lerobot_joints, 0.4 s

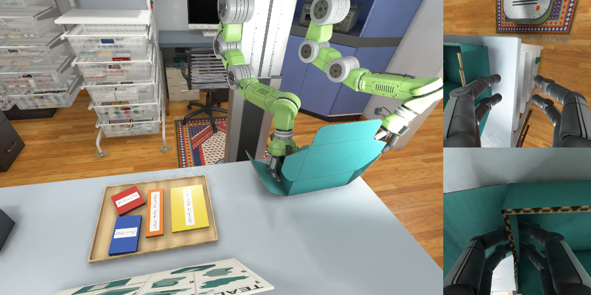R joints -14 -18 68 52 28 -100 -49, 555 -95 902, 32 2 -95, -6 100 0, 0, tips 18 -6 145, 18 7 145, -18 3 146, -18 -10 146. L joints 21 -5 74 35 77 -141 -46, 517 267 964, 3 -38 -92, -7 92 -38, 53, tips 18 34 146, 18 -34 146, -18 -34 146, -18 34 146. Torso joints 765. Base. Camera 1049 -426 1500, -74 16 -65, 17 98 5
{"right_j1.pos": -13.6, "right_j2.pos": -18.3, "right_j3.pos": 68.3, "right_j4.pos": 51.6, "right_j5.pos": 27.8, "right_j6.pos": -99.9, "right_j7.pos": -49.1, "right_grip.pos": 0, "right_thumb_x.pos": 18.1, "right_thumb_y.pos": -5.6, "right_thumb_z.pos": 144.7, "right_index_x.pos": 18.4, "right_index_y.pos": 6.7, "right_index_z.pos": 144.7, "right_middle_x.pos": -18.4, "right_middle_y.pos": 3.1, "right_middle_z.pos": 145.5, "right_ring_x.pos": -18.4, "right_ring_y.pos": -9.6, "right_ring_z.pos": 146.0, "left_j1.pos": 20.8, "left_j2.pos": -5.0, "left_j3.pos": 73.6, "left_j4.pos": 35.3, "left_j5.pos": 77.0, "left_j6.pos": -140.6, "left_j7.pos": -45.7, "left_grip.pos": 42, "left_thumb_x.pos": 18.2, "left_thumb_y.pos": 34.3, "left_thumb_z.pos": 146.4, "left_index_x.pos": 18.4, "left_index_y.pos": -34.3, "left_index_z.pos": 146.4, "left_middle_x.pos": -18.4, "left_middle_y.pos": -34.1, "left_middle_z.pos": 146.1, "left_ring_x.pos": -18.4, "left_ring_y.pos": 34.2, "left_ring_z.pos": 146.1, "t1.pos": 765.3, "forward.pos": 0.0, "left.pos": 0.0, "turn_left.pos": 0.0}

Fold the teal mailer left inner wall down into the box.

{"right_j1.pos": -13.7, "right_j2.pos": -19.3, "right_j3.pos": 66.9, "right_j4.pos": 52.3, "right_j5.pos": 26.5, "right_j6.pos": -97.5, "right_j7.pos": -50.1, "right_grip.pos": 0, "right_thumb_x.pos": 18.5, "right_thumb_y.pos": 12.9, "right_thumb_z.pos": 134.5, "right_index_x.pos": 18.4, "right_index_y.pos": -22.2, "right_index_z.pos": 127.6, "right_middle_x.pos": -18.4, "right_middle_y.pos": -25.4, "right_middle_z.pos": 127.4, "right_ring_x.pos": -18.4, "right_ring_y.pos": 21.1, "right_ring_z.pos": 127.9, "left_j1.pos": 16.1, "left_j2.pos": -8.4, "left_j3.pos": 81.0, "left_j4.pos": 33.6, "left_j5.pos": 80.2, "left_j6.pos": -141.7, "left_j7.pos": -38.7, "left_grip.pos": 42, "left_thumb_x.pos": 18.1, "left_thumb_y.pos": 34.6, "left_thumb_z.pos": 146.5, "left_index_x.pos": 18.4, "left_index_y.pos": -34.8, "left_index_z.pos": 146.5, "left_middle_x.pos": -18.4, "left_middle_y.pos": -34.5, "left_middle_z.pos": 146.1, "left_ring_x.pos": -18.4, "left_ring_y.pos": 34.5, "left_ring_z.pos": 146.1, "t1.pos": 764.5, "forward.pos": -0.1, "left.pos": 0.1, "turn_left.pos": 0.0}
